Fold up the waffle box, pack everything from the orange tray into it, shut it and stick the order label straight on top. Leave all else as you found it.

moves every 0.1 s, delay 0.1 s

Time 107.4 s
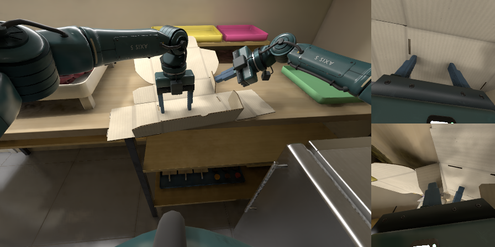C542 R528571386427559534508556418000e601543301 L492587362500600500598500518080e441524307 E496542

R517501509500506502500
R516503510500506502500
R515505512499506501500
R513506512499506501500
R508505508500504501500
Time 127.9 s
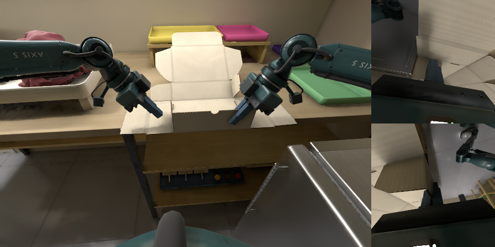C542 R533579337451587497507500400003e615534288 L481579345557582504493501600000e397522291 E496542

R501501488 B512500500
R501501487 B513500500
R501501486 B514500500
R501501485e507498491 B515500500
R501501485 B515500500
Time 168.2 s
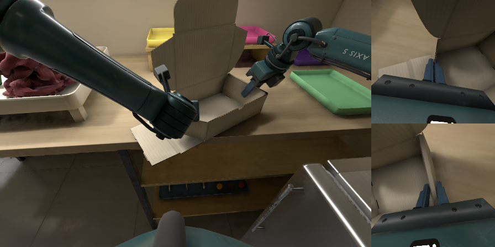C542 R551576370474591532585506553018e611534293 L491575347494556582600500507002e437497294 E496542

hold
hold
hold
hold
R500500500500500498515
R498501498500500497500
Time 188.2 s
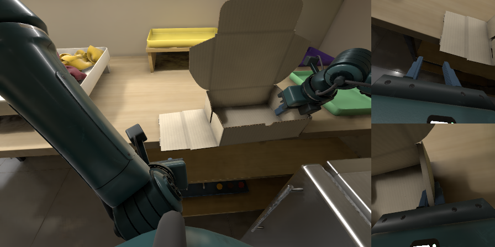C542 R575583354493587549599500514009e627539269 L482589309488568572599500517050e444496293 E496542

L498515508
L498509511
L498503514
L498500515
L498500515
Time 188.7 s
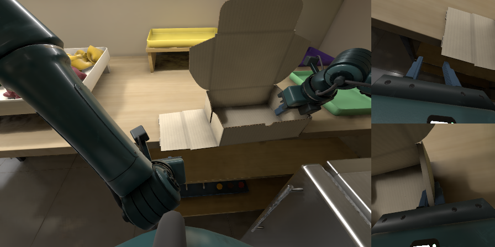C542 R575583354493587549599500514009e627539269 L481594316488568572599500516050e443500296 E496542

L498500509
L499500503
hold
hold
L500496500
L500492500
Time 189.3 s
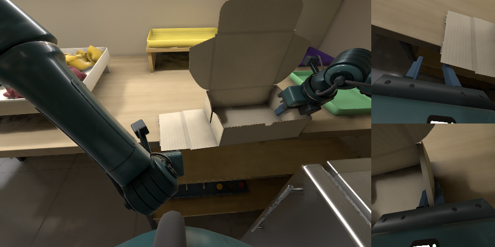C542 R575583354493587549599500514009e627539269 L481594319488568572599500516050e441499296 E496542

L500490500
L499489501
L499488502
L499488502
L500488501500500499500
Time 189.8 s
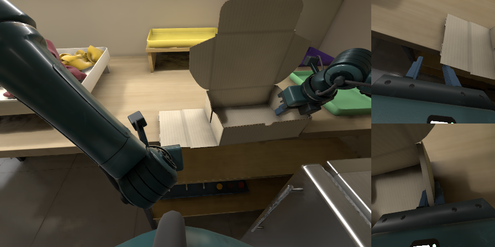C542 R576583354493587549599500514009e627539269 L480588319488568572599500516050e437495292 E496542

L500488501500500498500
L500488501501499498500
L501487501501499498500e494491491
L501487501500500498500
L501488501500500497504
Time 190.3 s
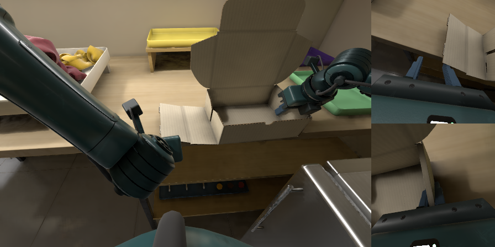C542 R575583354493587549599501513009e627539269 L481581319490568572599497517050e433490288 E496542

L502488501500500495500
L505488502500500493500
L505488503500500491500
L504489503500500491500
L504490502499500491500
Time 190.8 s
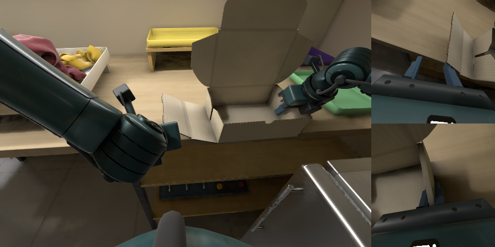C542 R575583354492587549599502513009e627539269 L483574320498570572597485517054e424489285 E496542

L505490502499500491504
L506491503499501492500
L508492504499501492500
L508493505498501492500
L508493505498501492500
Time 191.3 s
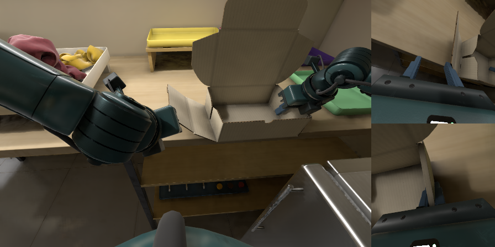C542 R576583354493587549599501512009e627539269 L486570321510571570594471516058e416491284 E496542

L508492505499500491500e490502498
L508492505499500492505
L508492506498501493500
L509493508497502494503
L510493510497502495500
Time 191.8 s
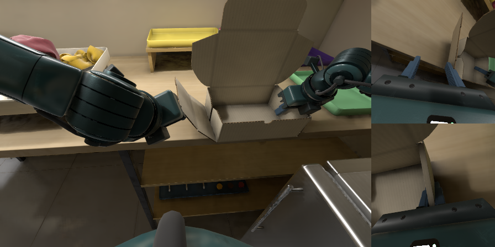C542 R576583354493587549599501513009e627539269 L490565324522571567589458515063e411493283 E496542

R499502501 L510493510497502495503
L509494510496502497500
L507494511496502499504
L507495512496502500500
L506496512496502500500
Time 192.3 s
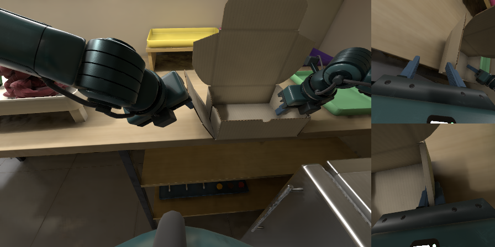C542 R576584354495587548599500511010e627539270 L495562329528573562588454514065e410494283 E496542

L504498508497501500500
hold
hold
hold
L501502500500501497500
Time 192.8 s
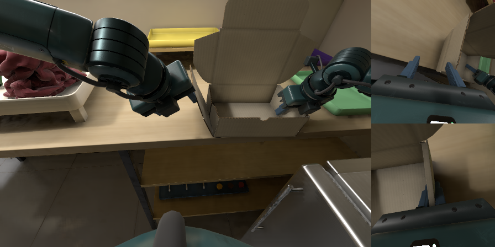C542 R576584354495587548599500511011e627539270 L496561332530576558588455514065e411495284 E496542

L502503498501503494500
L502504497501503492500e489507499
L503504497501503492500
L504504497500503493500
L504503497500503493500
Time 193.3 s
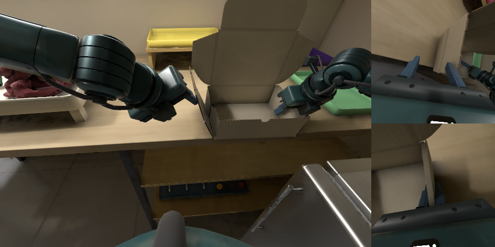C542 R576583354493587549599500513010e627539269 L498562330542570557582444508065e405499284 E496542

L505499499
L506497501499501499500
L507496503499501501500
L507496504499501502500
L506496507499500503500
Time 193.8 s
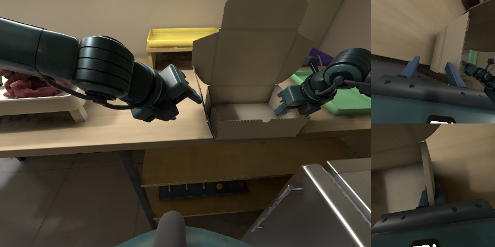C542 R576583354493587549599501513010e627539269 L500561330546570555581441507065e405500285 E496542

L506496510499499505500
L506496511499498506500
L505496510498498505500
L503498506
hold
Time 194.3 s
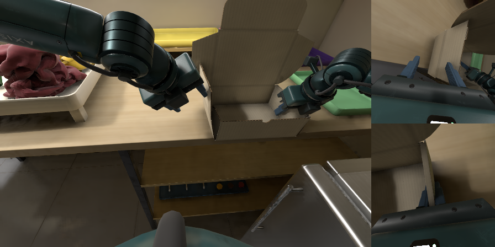C542 R575584354493587549599500513010e627539269 L503559335539575554585449510065e412496286 E496542

L500500501
hold
hold
L502499504500499503500
L504498507500499505500
L506498508499499505500e516493501
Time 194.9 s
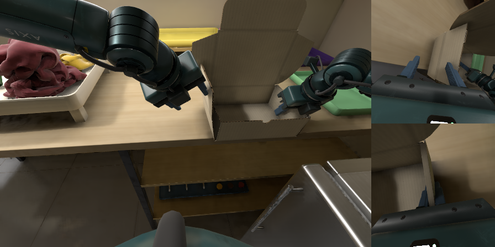C542 R575584354493587549599500513010e627539269 L504559337536576554587452510066e415495287 E496542

L505498508499499505500
L505498508500499506500
L506497507500499506500
L507498506499499506500
L509498505499499506500
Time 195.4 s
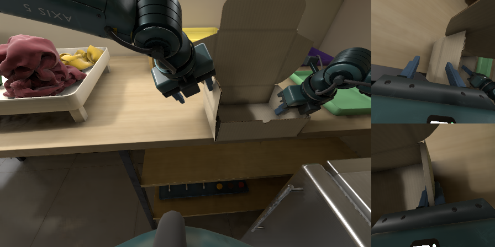C542 R575583354493587549599500513010e627539269 L507557340527580554591461512066e422493288 E496542

L511498504499499506500
L511498503499499506500
L510500503499499505500
L508501502500500503500
L508502502500500502500
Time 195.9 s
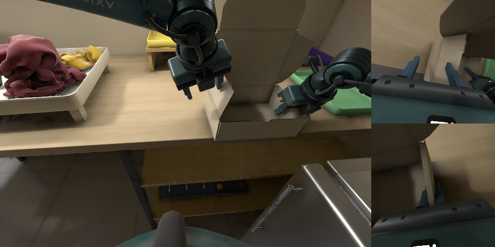C542 R576583354493587549599500513010e627539269 L512557342517583553595471514065e433492290 E496542

L508502502500500502500
L508502503500500502500
L508503503500500502500
L507504503500500502500
L507505502500500502500
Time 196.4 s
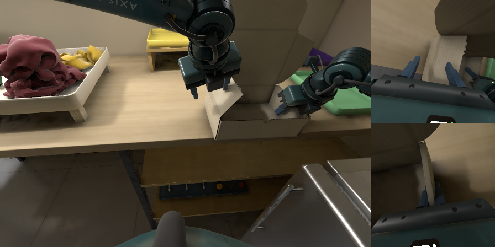C542 R576583354494587549599500512010e627539269 L516557343514584552596475514065e438493291 E496542

L507505502500499502500
L507506502
L507506503500500501500
L507506503
L506507502
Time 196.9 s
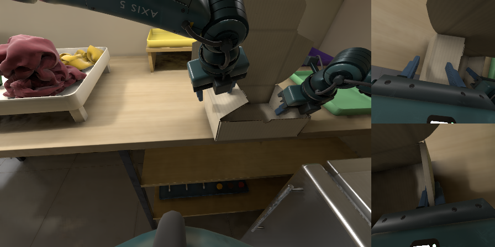C542 R576583354494587549599500513010e627539269 L519560344512584552596478514065e443494292 E496542

L506507502
L506508502
L505509502
L504510502
L504511501
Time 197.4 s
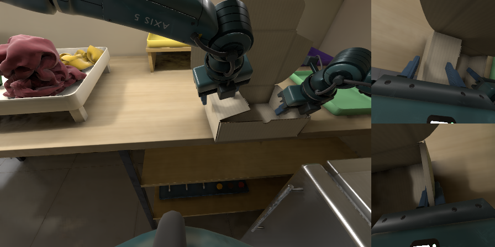C542 R576583354494587549599499513010e627539270 L522564345512584552596477514065e447497294 E496542

L503508500
L501504500
hold
hold
L501501500499502501500
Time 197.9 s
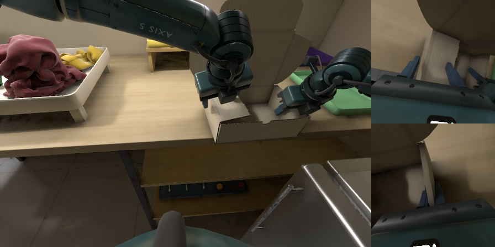C542 R576583354494587549599499514010e627539270 L523566345512584552596477514066e448497294 E496542

L502502500499503501497
L503505500500502500500
L504509501500501500496
L504511501500500502500
L502511501500500504497
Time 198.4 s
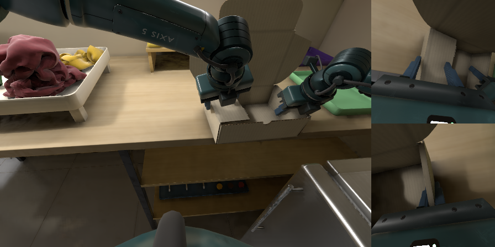C542 R575583354494587549599500514009e627539269 L524569345513585551597478511059e448499295 E496542

L501511500499500506500
L500512500499500507494e515503500
L499513500499500508500
L500514500498500509492
L499514500498500509500
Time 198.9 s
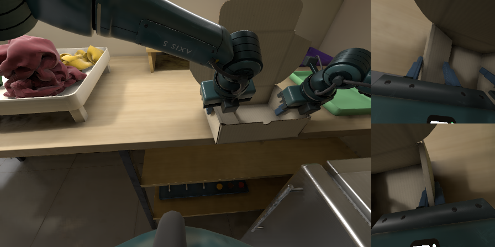C542 R576583354494587549599500513009e627539270 L523574345500586550599493512045e456501295 E496542

L499514500499501508492
L496516499499500507494
L497516499499500505495
L496512500499500503500
L497507501499500502491
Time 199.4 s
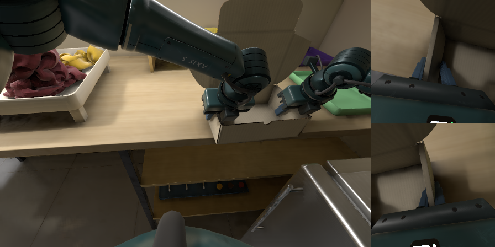C542 R576583354493587549599500514009e627539270 L522581344490586549599504512034e461504296 E496542

L497505501500500500500
L497503500500500498490
L496503500500500497500
L495503500500500498490
L495502500499500498500
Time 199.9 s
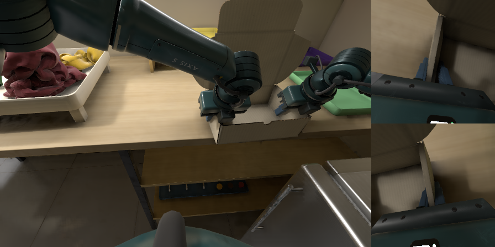C542 R576583354494587549599500514009e627539270 L521581344495586550599499512024e458503296 E496542

L495502500499500499490
L495501500500500499500
L495501500
L496501501500500500500
hold
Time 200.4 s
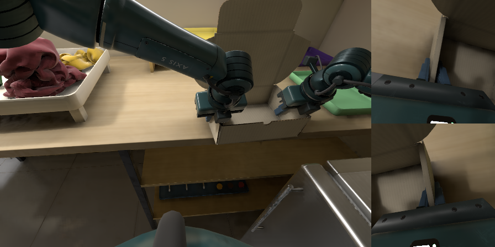C542 R575583354493587549599500514009e627539270 L519581344499587550599494511017e454502296 E496542

L497501501500500501494
L497501501500500502490
hold
L498501501500500501493
L498501501500500502494
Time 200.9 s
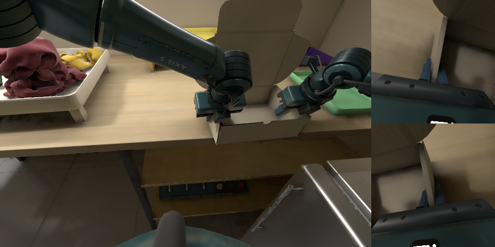C542 R575583354493587549599500514009e627539270 L519581344499587550599495512012e454502296 E496542

L498501501500500503494
L499501501499500504494
L499501501499500504500
L499501501500500502495
L499501500500500501495
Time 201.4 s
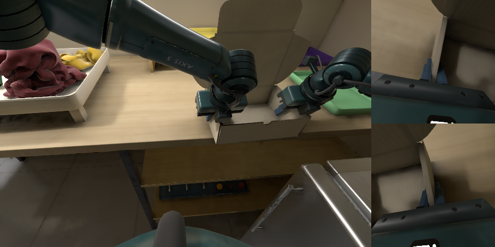C542 R575583354494587549599500514009e627539270 L519581344494587549599500512009e456503296 E496542

L500501500500501501495
hold
hold
R495500501 L494500501
R488498501 L488499502
R483497502 L483498503
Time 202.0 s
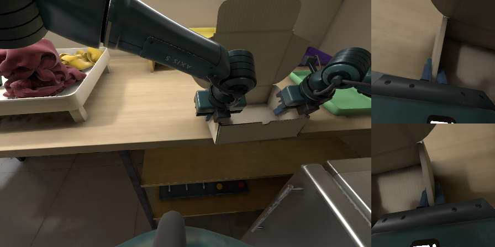C542 R573583354494587549599500513009e626539271 L516580344494587550599501512009e454502296 E496542

R481498502 L481499503
R480499501501499501500e494495512 L480500503e484494499
R478499501 L478500503499501500500
R476499501 L476500503
R475500501501499501500 L475501503
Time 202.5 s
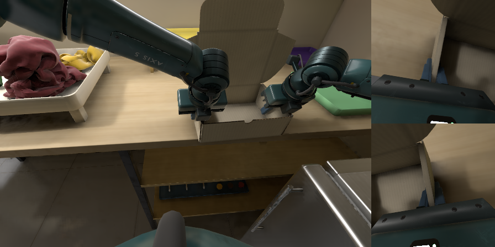C542 R562583355494587549599500512009e622537279 L505580346494586550599500511009e445499296 E496542

R474500501 L474501503
R473499502 L473500503499501500500
R472499502 L472500503
R473500501500499501500 L472500503
R473500501 L472500503e478497494
